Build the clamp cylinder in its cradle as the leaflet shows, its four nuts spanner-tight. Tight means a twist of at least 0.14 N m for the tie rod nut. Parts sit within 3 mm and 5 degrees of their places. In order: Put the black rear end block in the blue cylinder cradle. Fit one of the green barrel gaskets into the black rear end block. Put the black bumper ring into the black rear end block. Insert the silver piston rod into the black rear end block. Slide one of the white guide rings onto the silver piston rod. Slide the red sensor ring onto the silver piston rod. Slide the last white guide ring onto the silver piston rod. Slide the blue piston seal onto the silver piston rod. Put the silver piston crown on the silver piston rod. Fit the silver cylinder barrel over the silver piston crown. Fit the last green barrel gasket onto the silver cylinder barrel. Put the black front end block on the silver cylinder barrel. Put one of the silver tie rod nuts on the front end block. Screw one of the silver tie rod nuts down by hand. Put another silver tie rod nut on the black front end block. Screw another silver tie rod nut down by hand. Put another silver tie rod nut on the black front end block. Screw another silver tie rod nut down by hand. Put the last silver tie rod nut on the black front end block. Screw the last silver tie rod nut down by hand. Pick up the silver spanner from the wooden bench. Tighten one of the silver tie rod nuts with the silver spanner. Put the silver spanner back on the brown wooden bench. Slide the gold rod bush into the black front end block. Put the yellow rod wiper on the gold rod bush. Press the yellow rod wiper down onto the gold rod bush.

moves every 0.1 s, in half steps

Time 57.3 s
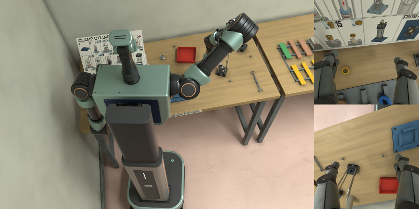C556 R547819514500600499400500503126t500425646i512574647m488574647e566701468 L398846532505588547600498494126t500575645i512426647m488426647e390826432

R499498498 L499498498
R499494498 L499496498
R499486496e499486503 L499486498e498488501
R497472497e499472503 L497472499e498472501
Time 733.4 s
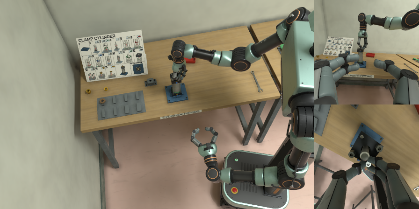C556 R500818503499600501575500566001t500490645i512508646m488509647e579768486 L526809413485491598599498515029t500524629i512477631m488477631e607784343

R503498501500602500500t500506497m500494497
R503498501500580500500t500507497i500496498
R503496501500552500500t500506497m500495498
R503496501500524500500t500502500i500499500m500499500
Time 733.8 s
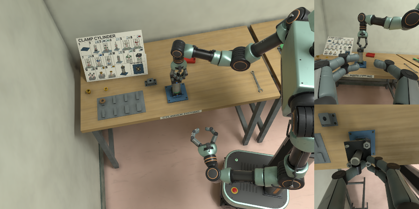C556 R500818504500600501599500514001t500490645i512508646m488508646e578767487 L526809413485491598599498515029t500524629i512477631m488477631e607784343

R502496499500510500500t500499500i500501500m500501500
Rt500498500i500503500m500503500
Rt500497500i500504500m500504500
Rt500496500i500505500m500505500
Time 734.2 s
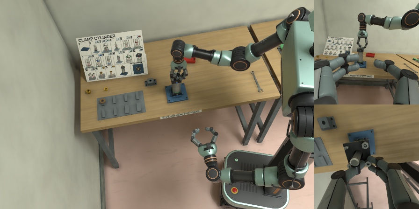C556 R500818505500600501600500509005t500489646i512510646m488510647e578767487 L526809413485491598599498515029t500524629i512477631m488477631e608784343

R504498499t500496500i500505500m500505500
Ri500505500m500503500
Rm500501500
Ri500501500
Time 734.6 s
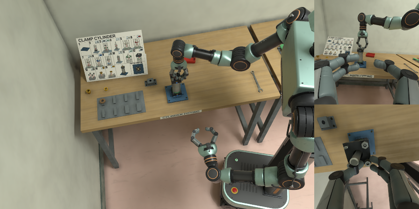C556 R500817504500600501600500509014t500485646i512515646m488515647e578767487 L526809413485491598599498515029t500524629i512477631m488477631e608784343

R503498501500496500500i500499500
R503498501500484500500
R503498501500466500500
R504498499500436500500
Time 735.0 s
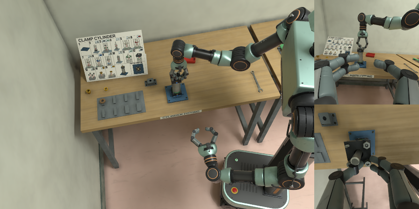C556 R500818504500600501598500521014t500484646i512515646m488515647e578767487 L526809413485491598599498515029t500524629i512477631m488477631e607784343

R503498497500410500500
R503500497500396500500
R503498497500398500500
R504498499500422500500
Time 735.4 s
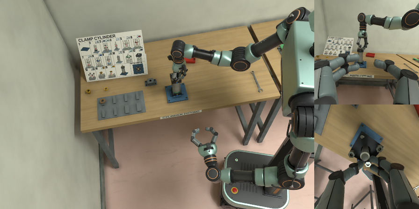C556 R500818503500600501561500579014t500484646i512515646m488515647e578767486 L526809413485491598599498515029t500524629i512477631m488477631e607784343

R502498499498450501500
R502498499498474501500
hold
hold
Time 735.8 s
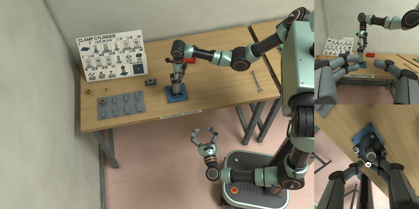C556 R499818503499600500541501591014t500484646i512515646m488515647e578767486 L526809413485491598599498515029t500524629i512477631m488477631e607784343

Rt500505500i500496500m500495500
Ri500495500
Rt500505500m500495500
Rt500505500i500495500m500494500
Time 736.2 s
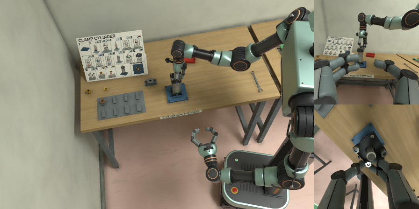C556 R500818503499600500541501591006t500489646i512512647m488512647e578767486 L526809413485491598599498515029t500524629i512477631m488477631e607784343

Rt500505500i500495500m500499500
Rt500500499i500495500
R503498501500502500500t500502499m500498499
R503498501500516500500t500505498i500498499m500494498
